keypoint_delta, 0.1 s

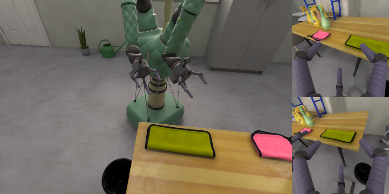R 29 454 581, 36 28 -89, -82 -35 -44, 102. L 237 453 559, 42 26 -87, -80 -34 -49, 102. Camera 1324, 2 66 75, 100 -3 0

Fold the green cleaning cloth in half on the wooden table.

done
